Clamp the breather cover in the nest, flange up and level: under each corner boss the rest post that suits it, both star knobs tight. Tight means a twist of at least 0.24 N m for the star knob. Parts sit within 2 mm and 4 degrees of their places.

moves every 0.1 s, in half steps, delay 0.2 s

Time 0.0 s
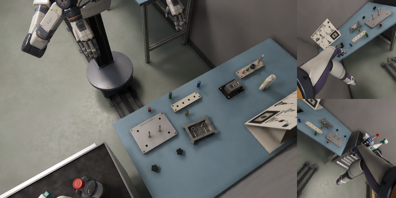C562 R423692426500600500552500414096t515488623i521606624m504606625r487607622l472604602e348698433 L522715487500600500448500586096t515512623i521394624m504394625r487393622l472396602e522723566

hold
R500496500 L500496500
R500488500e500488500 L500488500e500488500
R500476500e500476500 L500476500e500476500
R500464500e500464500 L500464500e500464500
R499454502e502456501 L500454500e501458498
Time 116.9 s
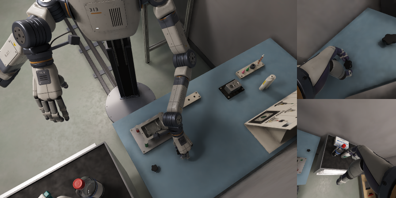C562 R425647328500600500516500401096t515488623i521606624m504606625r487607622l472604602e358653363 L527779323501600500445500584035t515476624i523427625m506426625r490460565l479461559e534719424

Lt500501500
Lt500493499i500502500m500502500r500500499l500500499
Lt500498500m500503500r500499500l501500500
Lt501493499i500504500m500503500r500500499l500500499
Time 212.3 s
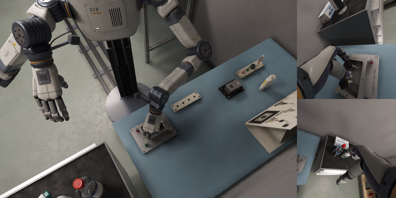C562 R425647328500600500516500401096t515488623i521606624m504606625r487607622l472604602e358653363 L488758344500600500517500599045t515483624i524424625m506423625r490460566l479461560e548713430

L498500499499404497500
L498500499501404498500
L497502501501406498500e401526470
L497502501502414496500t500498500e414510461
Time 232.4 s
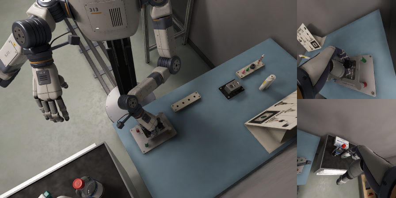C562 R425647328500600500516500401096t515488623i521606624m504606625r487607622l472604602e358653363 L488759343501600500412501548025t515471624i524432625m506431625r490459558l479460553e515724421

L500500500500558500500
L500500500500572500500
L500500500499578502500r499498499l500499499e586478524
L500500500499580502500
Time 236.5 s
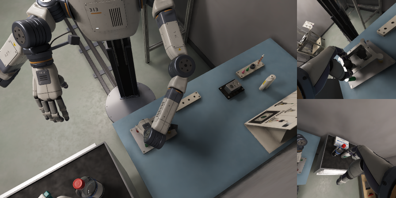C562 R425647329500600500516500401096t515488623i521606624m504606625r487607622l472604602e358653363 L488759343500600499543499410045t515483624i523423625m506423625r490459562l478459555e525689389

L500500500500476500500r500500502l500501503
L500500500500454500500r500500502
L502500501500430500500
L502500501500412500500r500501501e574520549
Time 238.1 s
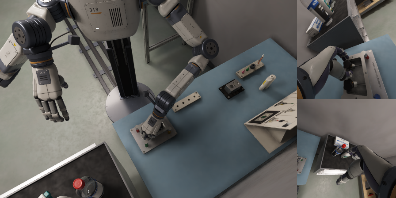C562 R425647328500600500516500401096t515488623i521606624m504606625r487607622l472604602e358653363 L488759344500600500551499586045t515483624i523423625m506423625r490460566l478461559e556704425

L498500499498404499500
L498500499499402497500
L498502499501402498500
L498502499501404498500
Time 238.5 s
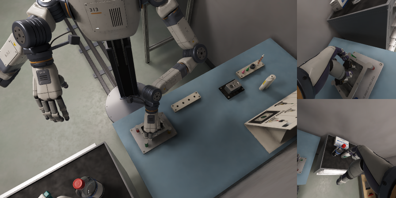C562 R425647329500600500516500401096t515488623i521606624m504606625r487607622l472604602e358653363 L488759343500600500484500599045t515483624i523423625m506423625r490460566l478461559e542717428

L498502499501404498500
L498500499501402498500t500499500i500502500m500502500e395520465
L497500501502416496500t500496500i500501500m500501500
L497500501502436496500t500499500
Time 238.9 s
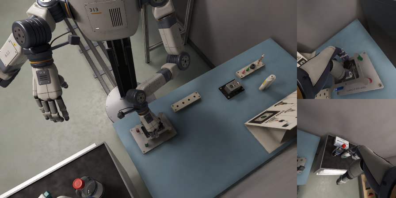C562 R425647328500600500516500401096t515488623i521606624m504606625r487607622l472604602e358653363 L488759343499600499424500565045t515483624i523424625m506423625r490460566l478461559e522724424

L497500501501462498500t500494500i500502500m500502500
Lt500501500i500501500m500501500
hold
Lt500499500i500501500m500501500
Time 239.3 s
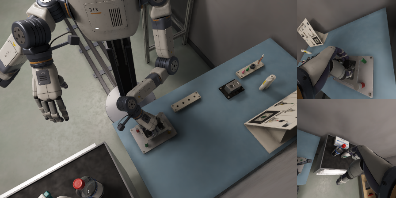C562 R425647328500600500516500401096t515488623i521606624m504606625r487607622l472604602e358653363 L487759343500600499408500539039t515479624i523426625m506425625r490460566l478461559e512725421

Lt500496500
Lt500499500i501500500
Lt500495499i500502500m500502500
Lt500500501i500500501m500500501
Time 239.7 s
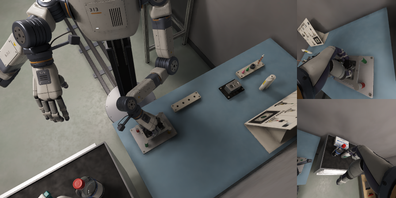C562 R425647328500600500516500401096t515488623i521606624m504606625r487607622l472604602e358653363 L488759343500600500408501539037t515478624i523426625m506426625r490460566l478461559e512725420

Lt500495499i500502500m500502500
Lt500501500i500501500m500501500
Lt500501500i500502500m500502500
Lt500500501i500502500m500502500
Lt500497500i500505500m500504500
Lt500496500i500505500m500505500
Lt500495500i500505500m501500500
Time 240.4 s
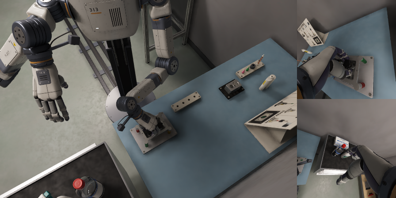C562 R425647328500600500516500401096t515488623i521606624m504606625r487607622l472604602e358653363 L487759343501600500408501539033t515476624i524429625m506429625r490460566l478461559e512725420

Li500499500m500499500
Lt500498499i500502499m500502499
Lt501489497i499507498m499508498r500500498l501500499
Lt502481494i498513497m500513496r500500497l501500497
Lt502477492i498515496m500514495
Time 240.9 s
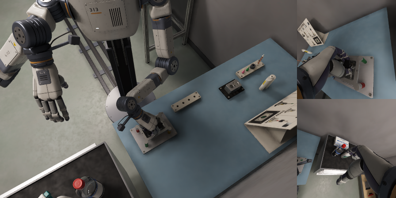C562 R425647328500600500516500401096t515488623i521606624m504606625r487607622l472604602e358653363 L488759343501600500408501539026t515472624i524431625m506430625r490460566l479461559e512725420

Lr500500497
Lt502477492r500500497l501499498
Ll501499498
Lr500500497l500499498
hold
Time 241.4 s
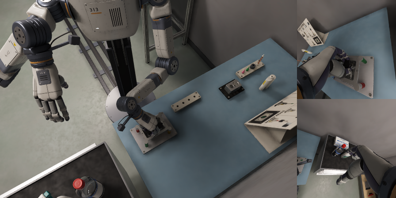C562 R425647328500600500516500401096t515488623i521606624m504606625r487607622l472604602e358653363 L488759343501600500408501539024t515471624i524433625m506432625r490460561l479460555e512725420

Lr500499497l500500498
hold
L498500499500510500500r500499498l500499498
L497500501500526500500
L499500502500546500500
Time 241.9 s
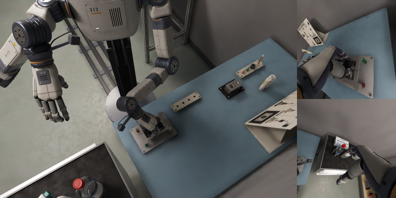C562 R425647328500600500516500401096t515488623i521606624m504606625r487607622l472604602e358653363 L488759343501600500409501541024t515471624i524433625m506432625r490459558l479460552e513725421

L500500500500564500500r500499499l500499499e570492519
L500500500500574500500
L500500500500576500500
L500500500502576501500t503477492r500499499
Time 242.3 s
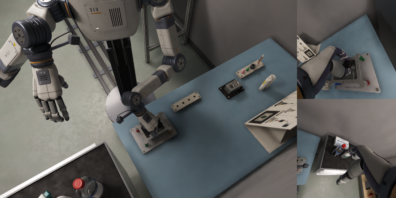C562 R425647329500600500516500401096t515488623i521606624m504606625r487607622l472604602e358653363 L488759343501600500434501575024t515471624i524433625m506432625r490458556l478458551e525723425

L500500500502576501500e578468516
L500500500500576500500
L500500500499574502500
L501500498499576502500
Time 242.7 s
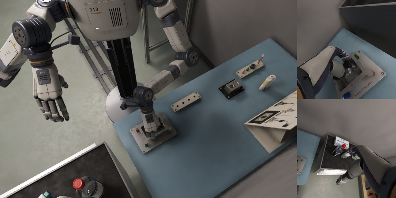C562 R425647329500600500516500401096t515488623i521606624m504606625r487607622l472604602e358653363 L488759344501600500483500599024t515471624i524433625m506432625r490457556l478458551e541717428

L501500498499576502500
L499500497502576501500
L498502499502574501500
L498502499500576500500
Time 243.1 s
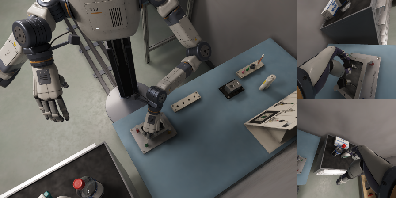C562 R426647329500600500516500401096t515488623i521606624m504606625r487607622l472604602e358653363 L488759344501600500538500593024t515472624i524433625m506433625r490457556l478458551e553707427

L501502498500576500500
L501502498502576501500
L499502497502576501500
L499502497502576501500
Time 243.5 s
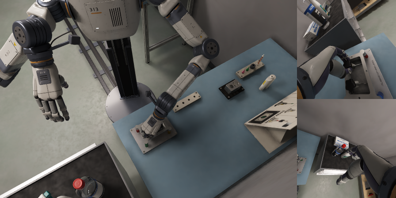C562 R425647329500600500516500401096t515488623i521606624m504606625r487607622l472604602e358653363 L489759343501600500581499559024t516472624i524434625m506433625r490457556l478458551e557698420

L498500499502578501500i498512497m499510497
L498502499502576501500
L498502499500576500500
L498502499500576500500t500475491
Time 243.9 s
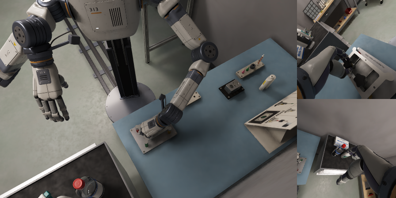C562 R426647329500600500516500401096t515488623i521606624m504606625r487607622l472604602e358653363 L489759343500600500600500508024t517472624i524434625m506434625r490457556l478458551e552696411

L496502498502578501500
L496502498503578499500
L496502498501578498500
L496502498501578498500t498476491e435476446
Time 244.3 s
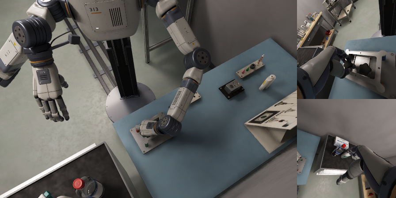C562 R426647329500600500516500401096t515488623i521606624m504606625r487607622l472604602e358653363 L489759343499600499589500455024t517472624i524433625m505434625r490457556l478458551e541694400

L496502498501578498500
L496502498501566498500
L496502498501550498500
L496502498502530496500
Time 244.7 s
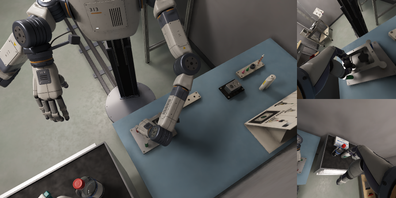C562 R425647329500600500516500401096t515488623i521606624m504606625r487607622l472604602e358653363 L489759343499600499555500416024t517472624i524433626m505434625r490457556l478458551e529690391

L496502500501514498500
hold
Lt497477492
Lt497479493i499512497m500509497
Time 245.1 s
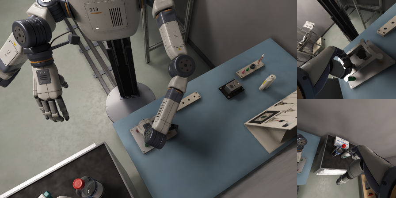C562 R426647329500600500516500401096t515488623i521606624m504606625r487607622l472604602e358653363 L489759343499600500543500410024t517471624i524433626m505433625r490457556l478458551e525689389

Lt499490498i499505499m500504499
Lt501500500i500499500m500499500
Lt501502500i499497500m500498500
L496502498t500504500i500495500m500496500
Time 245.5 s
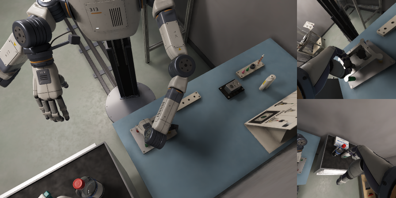C562 R426647329500600500516500401096t515488623i521606624m504606625r487607622l472604602e358653363 L489759343499600500543500410026t517473624i524432626m506433625r490457556l478458551e525689389

Lt499510500i499491500m500490500r500502502l500501501
L499500502501500498500t498510500i500491499m500492500r500502506l501502505
Lt498507500i500496500r500501505l500502504
Lt499502500m501499500r500501503l501502504
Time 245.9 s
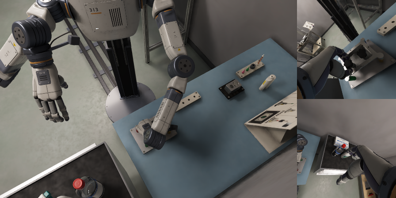C562 R425647328500600500516500401096t515488623i521606624m504606625r487607622l472604602e358653363 L488759342500600500543500410042t516481624i524423626m506424625r490459558l478459552e525689389

Lr500500502l500501504
Li500501500r500500502
Lr500500502
Lr500500502l500500502
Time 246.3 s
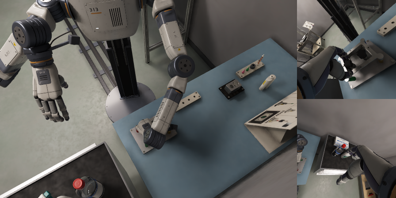C562 R425647328500600500516500401096t515488623i521606624m504606625r487607622l472604602e358653363 L488759343500600500543500410045t515483624i524423626m506423625r490460562l478461558e525689389

L500500500500486500500r500500502
L502500501500466500500r500500502
L502500501500440500500r500500502
L502502501500420500500e570518543
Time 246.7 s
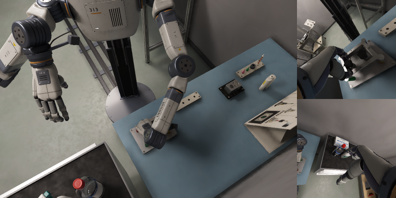C562 R425647328500600500516500401096t515488623i521606624m504606625r487607622l472604602e358653363 L488759343500600500553500415045t515483624i524423626m507423625r490460565l478461560e527690390

L502500501499408502500
L502500501499404502500
L502500501497402501500
L501500503497402501500e569512571
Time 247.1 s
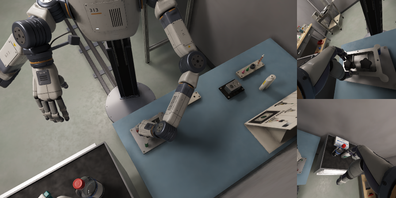C562 R425647328500600500516500401096t515488623i521606624m504606625r487607622l472604602e359653363 L488759343501600500593499462045t515483624i524423626m507423625r490460566l478461560e542694401

L501498503499404502500
L499498502499406502500
L497502501497408501500e536514556
L497500501497412501500
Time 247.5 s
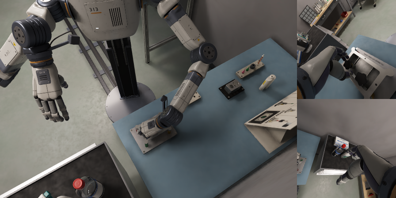C562 R425647329500600500516500401096t515488623i521606624m504606625r487607622l472604602e358653363 L489759343501600500595499530045t515483624i524423626m507423625r490460566l478461560e555696415

L497500501499414502500
L497500501500414500500e492540538
L497502503498412499500
L496500500498408499500
